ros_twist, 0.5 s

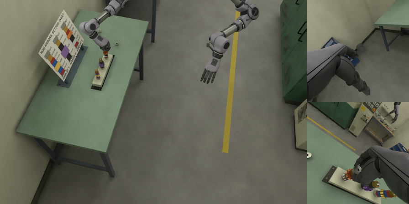R 462 -344 160, 0 0 -100, -23 97 -1, 23, tips 15 27 124, 22 65 125, 5 65 125, -11 40 63, -27 38 57. L 408 432 305, 0 0 -100, -100 0 0, 96, tips 15 12 123, 26 -105 124, 5 -106 125, -16 -106 122, -40 -102 103. Base. Camera 1473 571 1677, -45 -21 -87, -48 88 3

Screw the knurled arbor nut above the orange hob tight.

right_twist: {linear: {x: 0.002, y: 0.001, z: -0.002}, angular: {x: 0.00, y: 0.01, z: -1.95}}
right_gripper: {position: 0.008}
right_thumb: {thumb_x: 0.000, thumb_y: 0.000, thumb_z: 0.000}
right_index: {index_x: 0.000, index_y: 0.000, index_z: 0.000}
right_middle: {middle_x: 0.000, middle_y: 0.000, middle_z: 0.000}
right_ring: {ring_x: 0.000, ring_y: 0.000, ring_z: -0.008}
right_little: {little_x: 0.000, little_y: 0.002, little_z: -0.006}
left_twist: {linear: {x: 0.000, y: 0.000, z: 0.000}, angular: {x: 0.00, y: 0.00, z: 0.00}}
left_gripper: {position: 0.096}
left_thumb: {thumb_x: 0.000, thumb_y: 0.000, thumb_z: 0.000}
left_index: {index_x: 0.000, index_y: 0.000, index_z: 0.000}
left_middle: {middle_x: 0.000, middle_y: 0.000, middle_z: 0.000}
left_ring: {ring_x: 0.000, ring_y: 0.000, ring_z: 0.000}
left_little: {little_x: 0.000, little_y: 0.000, little_z: 0.000}
cmd_vel: {linear: {x: 0.000, y: 0.000}, angular: {z: 0.000}}
